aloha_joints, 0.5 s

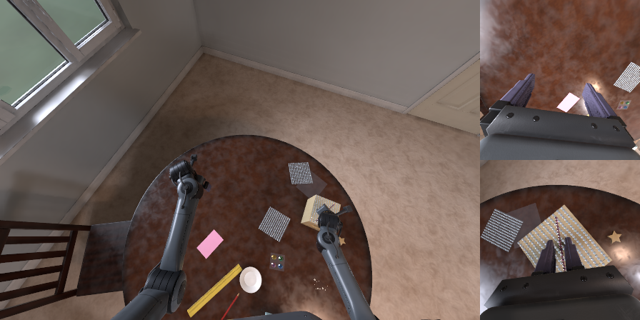R joints -25 12 0 92 27 -48 -139, 302 -453 150, 28 -45 -84, -85 -53 0, 21. L joints 7 -5 -12 86 37 -92 132, 467 165 252, 3 -8 -100, -40 -91 6, 94. Torso joints 785. Base. Camera 219 -6 1065, 40 -4 -91, -10 -100 0
[0.124, -0.079, -0.214, 1.508, 0.646, -1.604, 2.307, 1.00, -0.438, 0.208, 0.009, 1.608, 0.478, -0.844, -2.427, 0.23, 0.785, 0.000, 0.000, 0.000]

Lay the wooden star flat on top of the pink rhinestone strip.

[0.124, -0.079, -0.214, 1.508, 0.646, -1.604, 2.307, 1.00, -0.531, 0.208, 0.072, 1.731, 0.443, -0.876, -2.438, 0.26, 0.786, 0.000, 0.000, 0.000]
